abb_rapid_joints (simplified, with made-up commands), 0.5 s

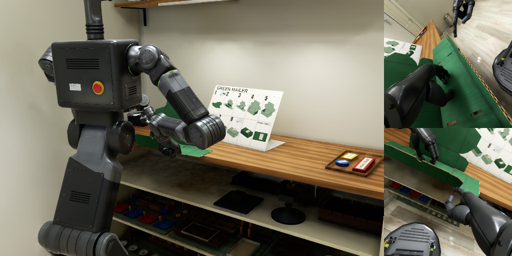R joints -23 47 -44 138 -17 -65 87, 192 -144 833, 0 32 -95, 97 -24 -8, 0, tips 37 83 87, 27 138 102, 5 40 63, -9 38 59, -21 38 54. L joints 38 14 -50 75 70 -72 -67, 428 -13 836, 6 -5 -100, 21 98 -4, 29, tips 16 -36 121, 24 -88 125, 6 -72 123, -10 -40 62, -21 -40 56. Torso joints 393. Base. Camera -1171 -861 1367, 89 37 -25, 38 -92 -3
T_ROB_R: MoveAbsJ [-22.6,46.7,-44.3,137.6,-16.7,-65.2,87.0], v10, fine, tool0;
T_ROB_R: g_MoveTo 0.0;
T_ROB_R: Set_thumb [37.1,83.3,86.6];
T_ROB_R: Set_index [26.6,138.0,102.3];
T_ROB_R: Set_middle [5.0,40.5,63.5];
T_ROB_R: Set_ring [-9.5,37.5,58.8];
T_ROB_R: Set_little [-21.2,37.6,54.0];
T_ROB_L: MoveAbsJ [38.0,13.6,-49.5,74.8,69.9,-71.9,-67.4], v10, fine, tool0;
T_ROB_L: g_MoveTo 29.1;
T_ROB_L: Set_thumb [16.5,-36.2,120.5];
T_ROB_L: Set_index [23.7,-88.3,125.2];
T_ROB_L: Set_middle [5.9,-72.3,123.0];
T_ROB_L: Set_ring [-9.8,-40.1,61.5];
T_ROB_L: Set_little [-21.0,-39.7,55.5];
Set_torso [392.7];
Set_base [0.0,0.0,0.0];

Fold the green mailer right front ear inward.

T_ROB_R: MoveAbsJ [-22.3,46.5,-44.4,137.6,-16.6,-65.5,86.7], v10, fine, tool0;
T_ROB_R: g_MoveTo 0.3;
T_ROB_R: Set_thumb [37.1,83.4,86.6];
T_ROB_R: Set_index [26.3,137.8,102.6];
T_ROB_R: Set_middle [5.0,40.5,63.3];
T_ROB_R: Set_ring [-9.6,37.6,58.6];
T_ROB_R: Set_little [-20.5,38.2,54.9];
T_ROB_L: MoveAbsJ [37.5,13.7,-50.4,73.8,68.0,-71.2,-67.6], v20, fine, tool0;
T_ROB_L: g_MoveTo 72.2;
T_ROB_L: Set_thumb [14.9,5.1,123.5];
T_ROB_L: Set_index [24.0,-82.1,125.1];
T_ROB_L: Set_middle [6.0,-85.9,125.3];
T_ROB_L: Set_ring [-9.8,-40.2,66.0];
T_ROB_L: Set_little [-21.2,-39.0,59.8];
Set_base [0.0,0.1,0.0];
